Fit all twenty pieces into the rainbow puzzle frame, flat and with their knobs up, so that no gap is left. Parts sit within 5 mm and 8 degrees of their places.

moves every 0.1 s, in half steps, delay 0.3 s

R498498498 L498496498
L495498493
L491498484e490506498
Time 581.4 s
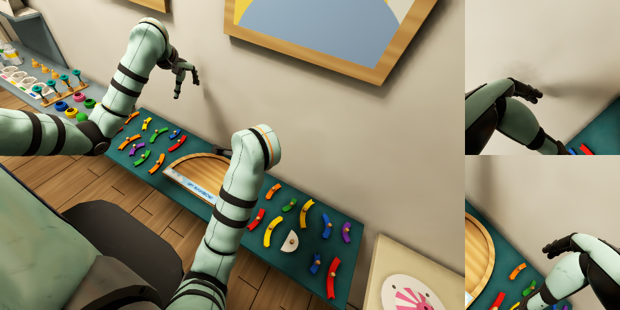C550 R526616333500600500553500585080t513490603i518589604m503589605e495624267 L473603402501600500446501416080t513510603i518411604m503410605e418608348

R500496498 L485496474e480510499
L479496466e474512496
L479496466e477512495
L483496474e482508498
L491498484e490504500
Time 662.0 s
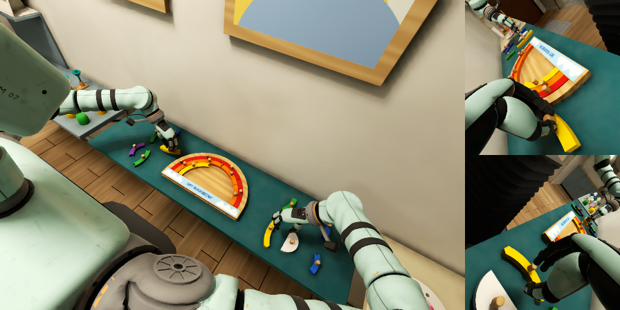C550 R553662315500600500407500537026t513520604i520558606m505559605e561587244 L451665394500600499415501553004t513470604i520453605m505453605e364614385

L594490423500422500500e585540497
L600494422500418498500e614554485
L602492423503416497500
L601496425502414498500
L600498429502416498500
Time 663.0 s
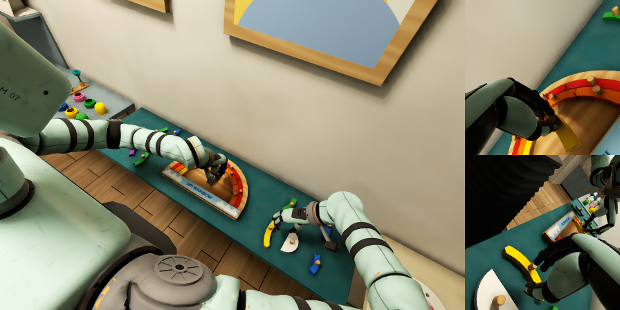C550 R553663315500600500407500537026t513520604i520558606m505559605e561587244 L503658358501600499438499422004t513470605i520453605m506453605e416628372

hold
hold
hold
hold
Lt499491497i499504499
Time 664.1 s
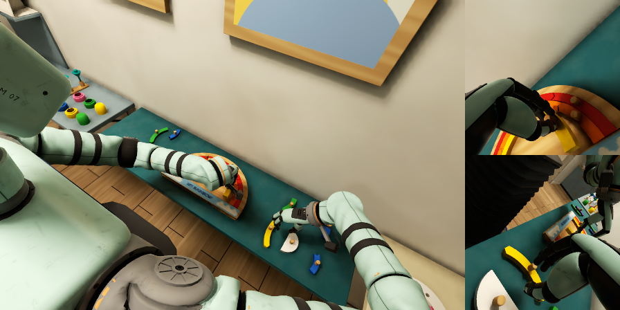C550 R553662315500600500407500537026t513520604i520558606m505559605e561587244 L511661352501600501458501409004t513470604i520453605m506453605e431631357

L506518501507494504500e516482500
L504518501e514484501
L502514500e507490506
L498512500e503494505
L496510499e502496502
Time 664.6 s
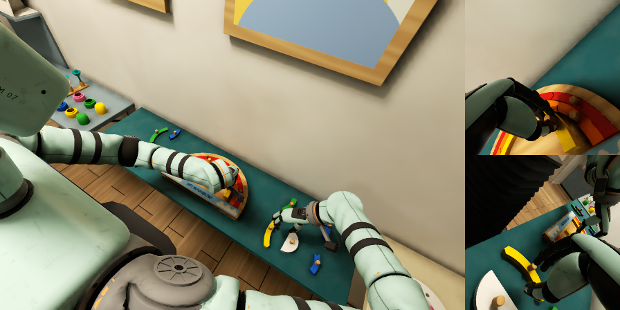C550 R553662315500600500407500537026t513520604i520558606m505559605e561587245 L512663352499600504460503408004t513470604i520453605m506453605e433629357

L499510494e506494501
L505508489e510490500
L502506490500502500500e509488504
L499504496e505488507
L496500499e501492504
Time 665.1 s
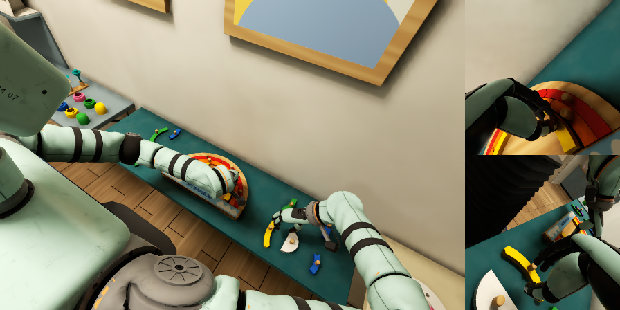C550 R553662315500600500407500537026t513520604i520558606m505559605e561587244 L512667352499600504461503408004t513470604i520453605m506453605e434628358

hold
hold
hold
R484506509 Lt500496499i500501500m500503499
R469516520 Lt500501500i500501500m500501500
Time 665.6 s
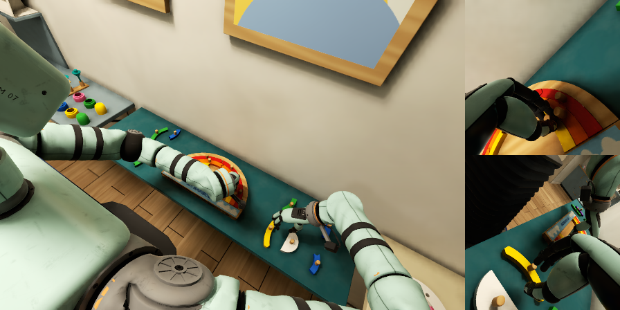C550 R553662315500600500407500537026t513520604i520558606m505559605e561587245 L513669351499600504460503409004t513470604i520453605m506453605e435626359

R462520522 Li500499500m500499500
R463516520 Lt500501500i500498500m500498500
R475508511 Lt500502500i500497500m500497500
Lt500503500i500497500m500497500
L498494500t500508500i500492500m500491500
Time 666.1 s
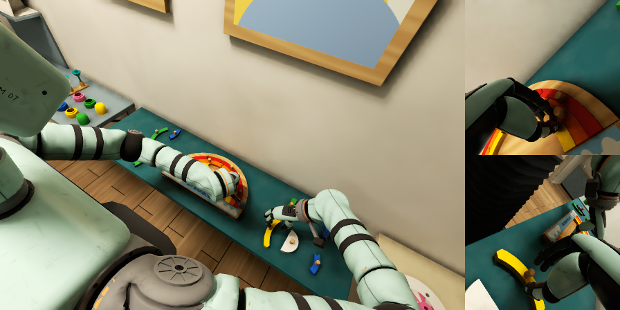C550 R548666319500600500407500537026t513520604i520558606m505559605e561590247 L513669351499600504460503408006t513472605i521453606m506452606e435626359

R498496500 L498490500i500491500m500491500
L498478500
L496464501
L493462503500504500500
L493468505500508500500
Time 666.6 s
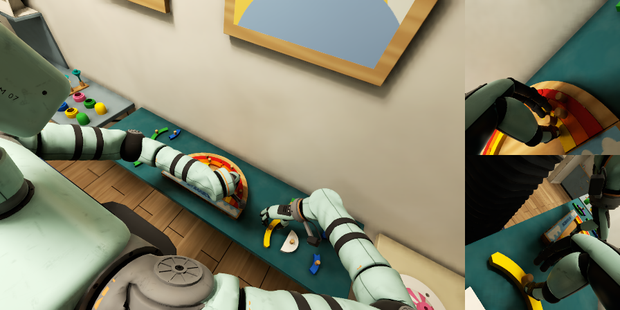C550 R545667320500600500407500537026t513520604i520558606m505559605e561592248 L513668351499600504460503409023t512479605i521443606m506443606e435626359

L486480509500518500500
L478492517500532500500
L467498527500550500500e445478570
L457498535500564500500e424468583
L447498543500576502500
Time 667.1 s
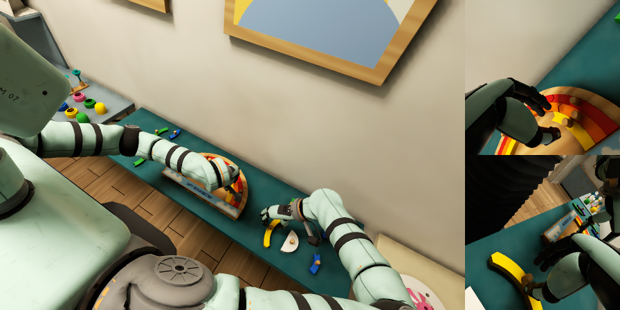C550 R545667320500600500407500537026t513520604i520558606m505559605e561592248 L512661352499600504453503412026t512480605i521441606m506441606e433624363

L442496548499584504500
L442496548499586504500
L444498547499588504500
L444498547499588504500
L444496549500586502500
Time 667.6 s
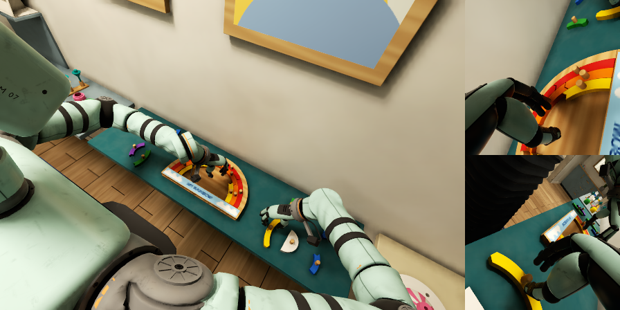C550 R545667320500600500407500537026t513520604i520558606m505559605e561592248 L499661362500600505410502457026t512480605i521441606m506441606e411616383

L445494551500584502500
L445496551501586504500
L446496547501586504500
L447496545501586504500
L447498545501588504500
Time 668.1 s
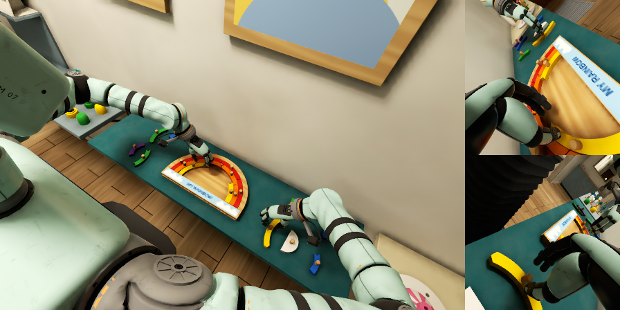C550 R545667320500600500407500537026t513520604i520558606m505559605e561592248 L482661376501600507411498545026t512480605i521441606m506441606e392602393

L445500543501588506500
L436500530503588507500
L429498517505586507500
L427494516506586508500
L429494523506588508500
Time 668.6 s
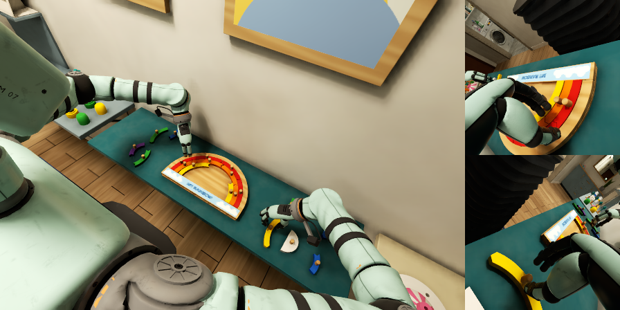C550 R545667320500600500407500537026t513520604i520558606m505559605e561592248 L466662389503600507474494596026t512480605i521441606m506441606e393602392

L435496532506588510500
L443498542506588510500
L451500552506588510500
L456500560508586510500
L453500561508586508500
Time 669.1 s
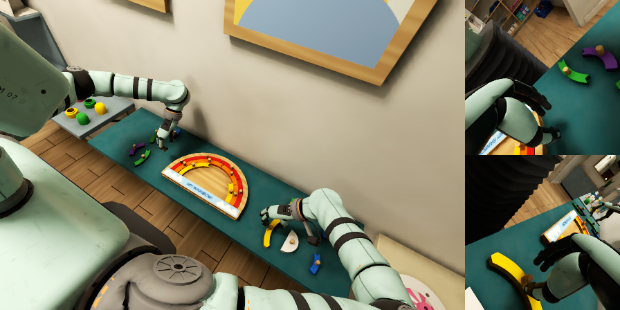C550 R545667320500600500407500537026t513520604i520558606m505559605e561592248 L449661396505599509547490588026t512480605i521441606m506441606e393599393

L451504561508586508500
L456512560508580508500e470520497
L464516557508570508500e470524495
L471516545507554506500e471532491
L479516528505538505500
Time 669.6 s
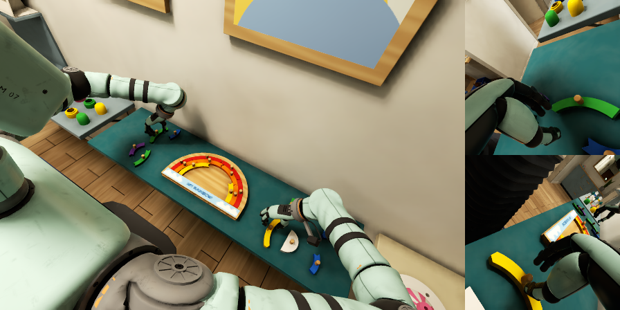C550 R545667320500600500407500537026t513520604i520558606m505559605e561592248 L436662414506599511598492517026t512480605i521441606m506441606e390600393

L487510513505522503500
L495502503
hold
hold
hold
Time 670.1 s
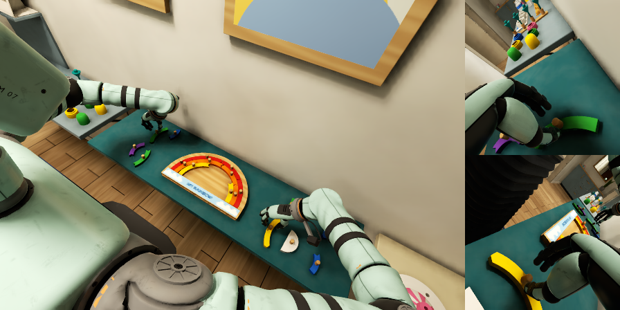C550 R545667320500600500407500537026t513520604i520558606m505559605e561592248 L431667423506599513598497478026t512480605i521441606m506441606e382606392

hold
R498506500t500505500i500494500m500495500
R498516498
R498518498t500505500i500494500m500495500
R498514500500500500500t500504500i500493500m500495500
R498508498t500504500i500494500m500495500
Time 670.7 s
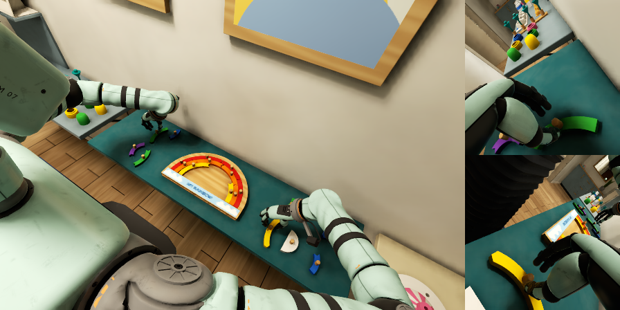C550 R545669320500600500407500537021t513522604i520555606m505556605e561592248 L431667423506599513598497478026t512480605i521441606m506441606e382606391

R498502498t500504500i499493500m500494500
Rt500504500i499493499m500494500
Rt500504500m500494500
R498496500t500503499i500497499m500499499
R498492500t501508497i499497498m500498497
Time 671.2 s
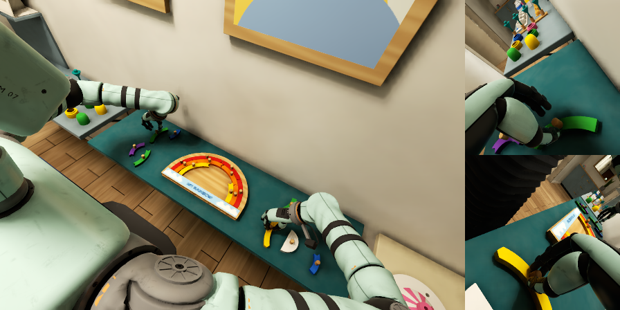C550 R545672320499600500407499537007t513528605i520546606m505548606e561595249 L431667423506599513598497478026t512480605i521441606m506441606e382606391

R498480498t501510496i499496498m500497497
R496468499500502500500t501510497m499496498
R487456513500514500500t501508498i499495499
R474450531500530500500m499495498
R462452551500548500500
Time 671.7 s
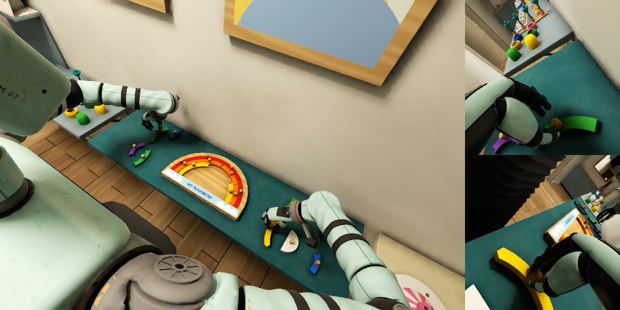C550 R545670320499600500407499537004t513529604i520545605m506547605e561594249 L431667423506599513598497478026t512480605i521441606m506441606e382606391

R452460567500560500500
R446476574500568500500
R444490575500570500500
R442494573502568500500
R439496568502566500500
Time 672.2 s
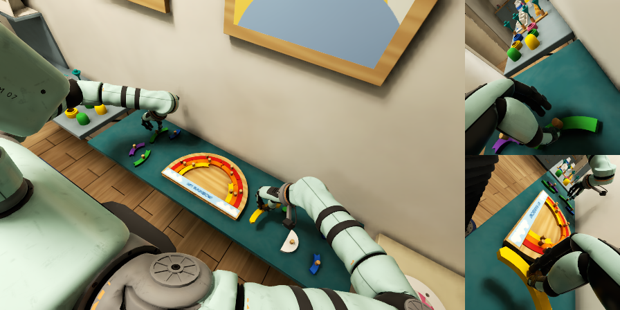C550 R538659331500600499425500567003t513530604i521543606m505547605e562587250 L431666423506599513598497478026t512480605i521441606m506441606e382606391

R439496570502570498500e488562571
R434498581502578498500
R432498589505582497500
R434504583503578497500
R441508571503568497500
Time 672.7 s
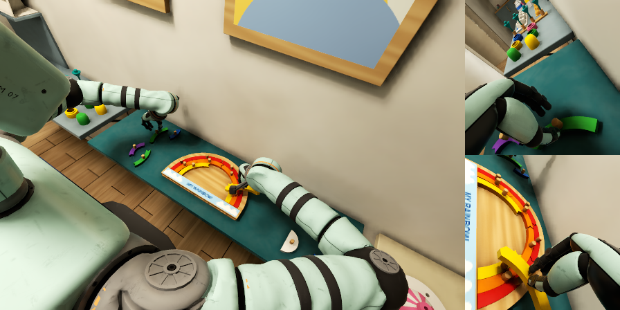C550 R520659352499600498489502599003t513530604i521543606m505547605e561593267 L431667423506599513598497478026t512480605i521441606m506441606e382606392

R453512553503552497500t499508498
R467512536502538498500
R484506515500520498500
hold
hold
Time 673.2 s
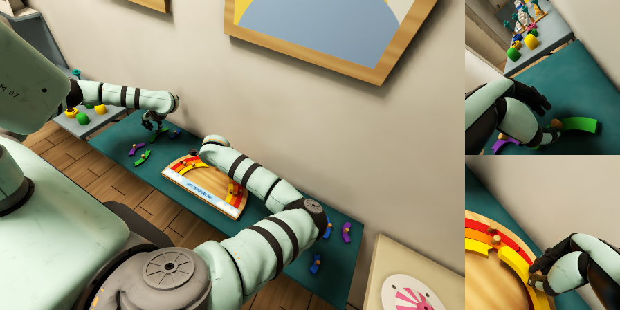C550 R504661372499600500549500587002t513530604i520543606m505547605e546608296 L431667424506599513598497478026t512480605i521441606m506441606e382606392

hold
hold
R500498498
R501498496
R501498496
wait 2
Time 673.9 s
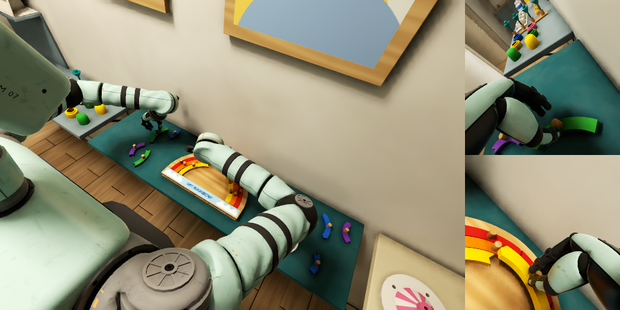C550 R503662373500600500554500584002t513530604i520543606m505547605e542610300 L431667423506599513598497478026t512480605i521441606m506441606e382606392

R502508498501490496500
R502518498500480492500
R503518497497486493500
R500514498497496495500
R496510499498498498500
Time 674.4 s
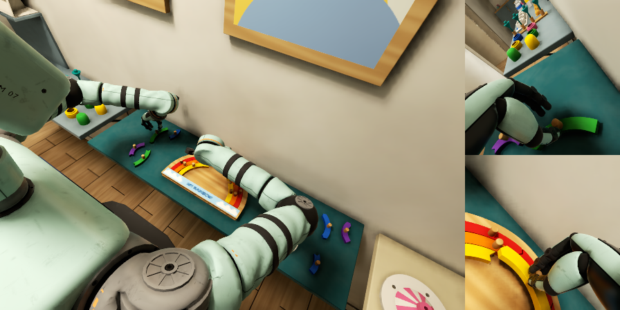C550 R504663373501600501551499586002t513530604i520543606m505547605e543611299 L431667423506599513598497478026t512480605i521441606m506441606e382606392

R496506501
R495502503500498500500
R493500505502496500500
R496500501505498503500
R501504496506500508500
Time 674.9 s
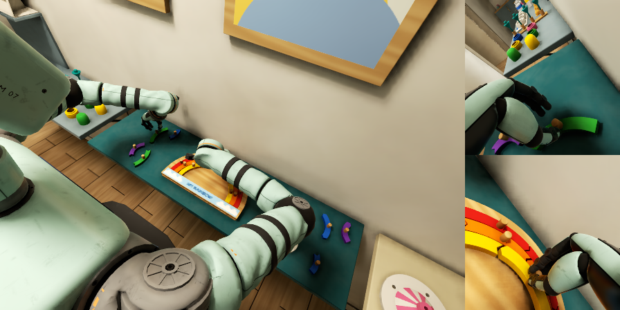C550 R504668373505600499545499589002t513530604i520543606m505547605e542612300 L431667423506599513598497478026t512480605i521441606m506441606e382606392

R506506493508498510500
R508508492508498508500
R505506495
R500504498
hold
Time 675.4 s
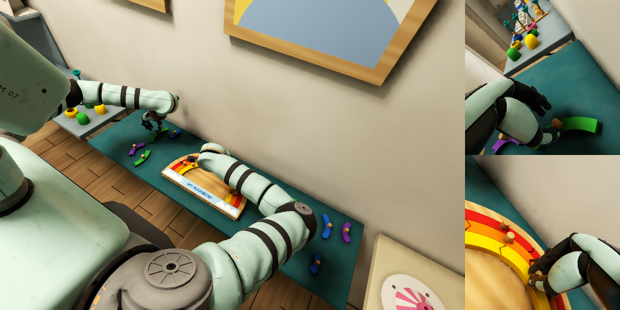C550 R503669374501600503543497590002t513530604i520543606m505547605e543614297 L431667423506599513598497478026t512480605i521441606m506441606e382606392

hold
R498500498t500504498i499499499m500498499 L500508500t500493500i499507500m500506500
R498498498t501500500i500501500m500499500 L502516500
Rt500499500m500501500 L502516500i500507500m500506500
Rt500498500i500501500m500502500 L500514500t500495500i500507500m500506500
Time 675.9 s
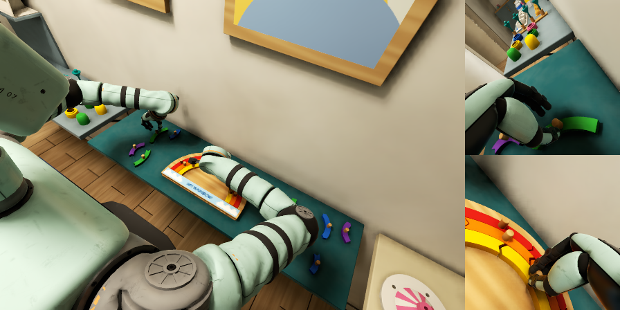C550 R504670374499600505543495590002t513530604i520542605m504547605e543615295 L431667423506599513598497478026t513480605i521441606m506441606e382606392

Rt500498500i500502500m500502500 Lt500495500i500507500m500506500
Rt500497500i500503500m500503500 L498500498t500495499i500507499m500507499
R499494496t500492500i500513500m500508500 Lt500499499i500507499m499507499
R499490496i500513500m500508500e503490503 Lt500495499i499503499m499502499
R500478498m501506500 Lt501490497i499503498m499502498
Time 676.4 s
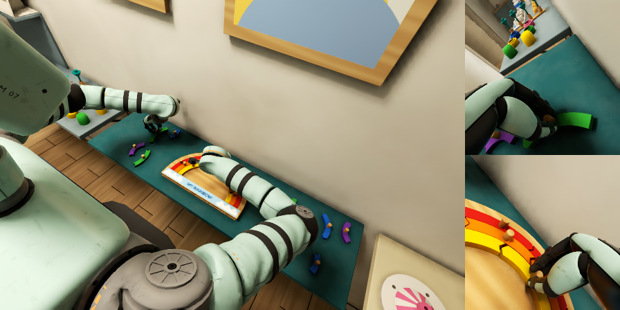C550 R504670374499600505543496590007t513528604i520544605m504550605e543615295 L431671424506599513598497478008t513472605i520452606m506450606e383609391

R500466498 L500494498t501488496
R505462497500502500500 L498480498t501489497i499504499m500503499
R510466492500506500500 L501464496498498500500m500505498
R522480485500512502500 L508454483497486497500t501492498i499505498
R538492478500518502500 L513448468497470497500
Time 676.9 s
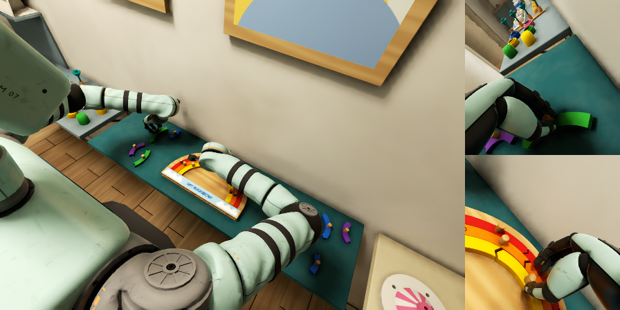C550 R504665373499600505543496590025t513520604i520558605m505559606e545612296 L431671424506599513598497478004t513469604i520454605m505452605e383609391

R557498468498528500500 L523452452493452496500
R575500458498538500500e523490464 L532460440491436496500
R587500452498544502500e526486459 L539474435489426495500
R594498448498548502500e525486454 L544486434487418495500
R599494445496550499500 L545492430487414495500
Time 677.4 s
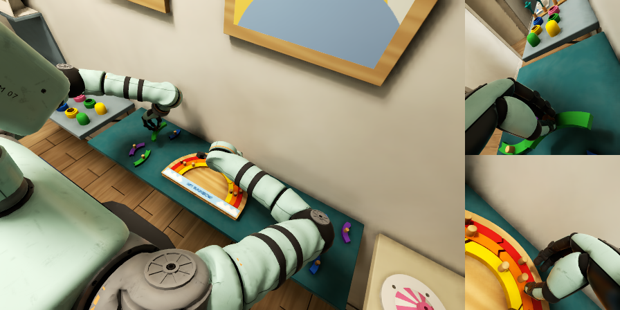C550 R515662367499600505560497580026t513520604i520558605m505559606e549610291 L435659416506599511600493507003t513469604i521455605m505452606e386598394

R599492445496550499500 L545494428489414495500
R599500445496550499500 L548498433488414497500
R599506445496550499500 L555498441488412497500
R593510452496546499500 L563498451488412497500
R583512459498540500500 L567498460488414497500
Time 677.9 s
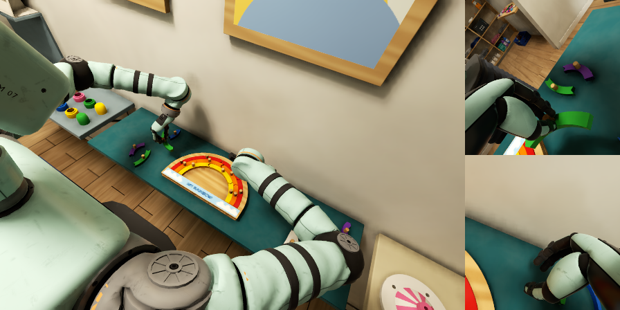C550 R541662353499600503589499545026t513520604i520558605m505559606e556605278 L446657397504600505565493576003t513469604i521455605m505452606e395592394

R563516467498532498500 L573498469490414500500
R543516475498522498500e501500496 L577498477490414500500
R520510486498512500500 L579498479490414500500
L577498477491412502500e504506499
R498496500500500498500 L569498467491412502500e502494502
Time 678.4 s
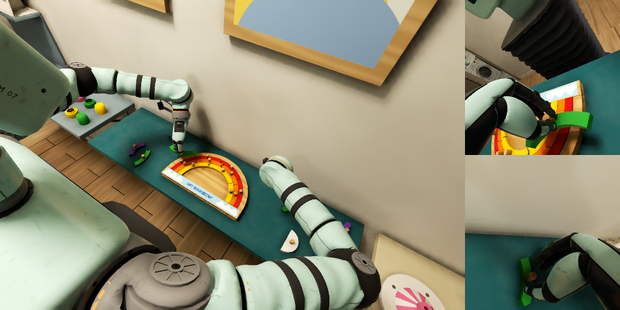C550 R562666342500600501599500511026t513520604i520558605m505559606e558604269 L463657386502600499496501600003t513469604i521455605m505452606e396596393

L564498455493414503500
L559496448495414505500
L558494445493414505500e545430500
L552494452493426503500e566410490
L542494458495440503500e561444485
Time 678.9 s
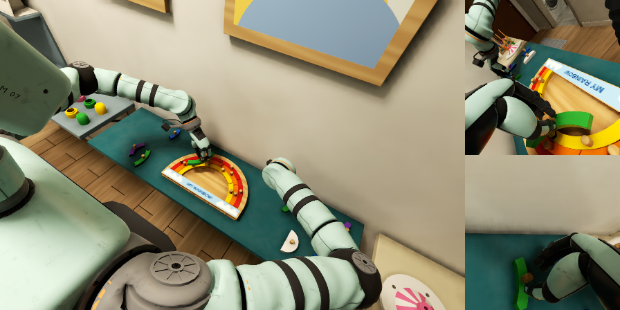C550 R565667341501600500600499506026t513520604i520558605m505559606e558603269 L485658375500600493419505558003t513469604i521455605m505452606e398595394

L538496457495442505500e542506487
R496496499 L540500458495438505500e540540485
L543502463497436505500
L536506469497446503500
L526510475500460502500
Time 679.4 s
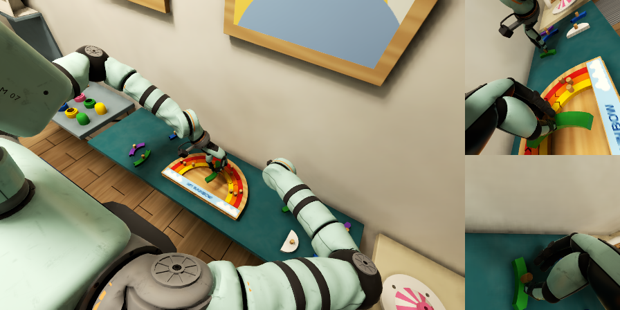C550 R565668341501600500600499506026t513520604i520558605m505559606e558604269 L499657363501599487400500496003t513469604i521456605m505452606e411582391

L513506487500478502500
hold
hold
hold
L498496498
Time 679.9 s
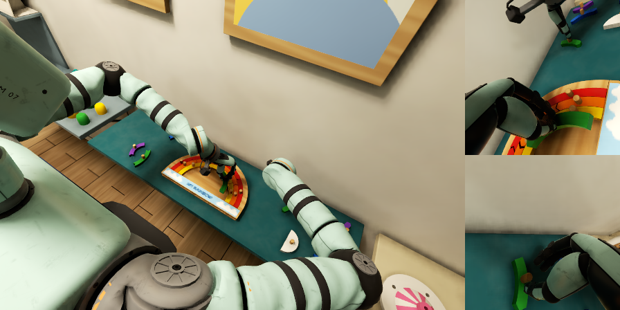C550 R565668341501600500600499506026t513520604i520558605m505559606e558603269 L507660357502599486408496460003t513469604i521456605m505452606e422589386

hold
R498496500
hold
R496496501
hold
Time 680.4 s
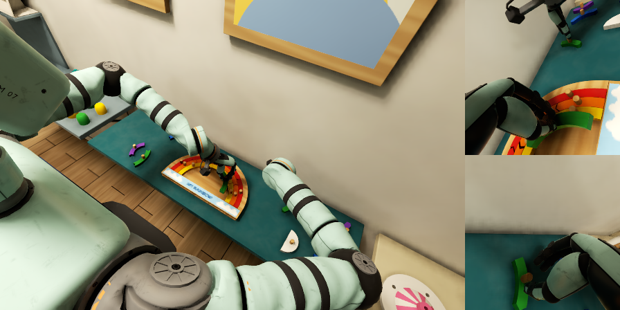C550 R565667341501600500600499506026t513520604i520558605m505559606e558603269 L507659357502599486408496460003t513469604i521456605m505452606e422589386

hold
Lt500492497m500506497
L497506495509498498500
L496522491524496495500
L496526489526496494500
L497520493
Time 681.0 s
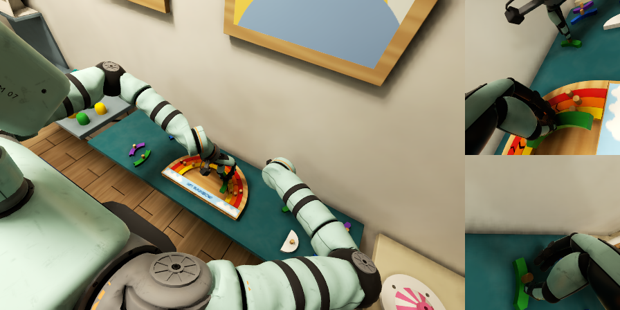C550 R565667341501600500600499506026t513520604i520558605m505559606e558603269 L507659357502599486408496460003t513469604i521456605m505452606e422589386

L498516500504498499500
L498514500
L498512498500502498500
L501510494500506498500
L501508494500508500500
